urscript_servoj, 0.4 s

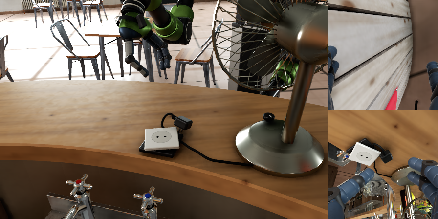R joints -21 46 86 2 -84 -140, 699 92 1232, 5 50 -87, -99 11 1, 49, tips 0 -22 145, 12 44 146, -12 44 147. L joints 0 -17 91 0 -85 0, 369 221 725, 48 0 -88, -88 0 -48, 126, tips 0 75 145, 12 -74 147, -12 -74 147. Torso joints 714. Camera 1184 610 1521, -61 -61 -51, -68 73 -5
servoj([-0.3727, 0.8056, 1.5076, 0.0413, -1.4730, -2.4502]) # right
rq_move(156) # right
set_thumb([0.000, -0.022, 0.145]) # right
set_index([0.012, 0.044, 0.146]) # right
set_middle([-0.012, 0.044, 0.147]) # right
servoj([-0.0011, -0.3040, 1.5929, 0.0002, -1.4868, 0.0010]) # left
rq_move(0) # left
set_thumb([0.000, 0.075, 0.145]) # left
set_index([0.012, -0.074, 0.147]) # left
set_middle([-0.012, -0.074, 0.147]) # left
set_torso([0.714])

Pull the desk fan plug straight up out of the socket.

halt
